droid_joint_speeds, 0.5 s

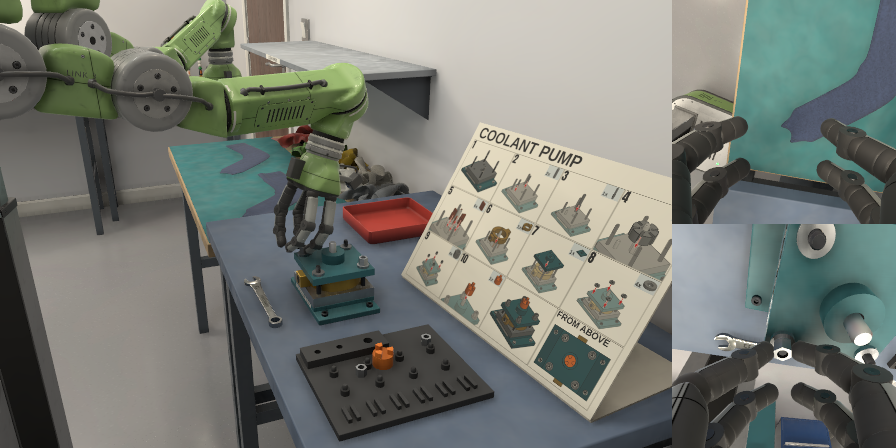R joints -26 0 65 25 121 146 -150, 422 -32 95, -34 -17 -93, 45 -89 0, 11, tips 19 -14 147, 18 13 147, -18 13 146, -18 -13 147. L joints 59 -11 64 60 119 149 -97, 296 561 170, 0 0 -100, 92 39 0, 55, tips 19 35 146, 18 -36 146, -18 -35 147, -18 35 146. Torso joints 847. Base. Camera 369 -899 481, 13 92 -38, 99 -14 -1

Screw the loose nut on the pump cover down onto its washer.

[0.27, -0.18, -0.28, 0.69, 0.56, -0.01, 1.62, 1.00, 0.000, 0.027, -0.016, 0.000, -0.045, -0.024, 0.000, -0.043, -0.022, 0.000, 0.044, -0.023, 0.00, 0.00, -0.01, 0.00, 0.00, 0.00, 0.00, 0.57, 0.000, 0.000, 0.000, 0.000, 0.000, 0.000, 0.000, 0.000, 0.000, 0.000, 0.000, 0.000, 0.001, 0.000, 0.000, 0.000]
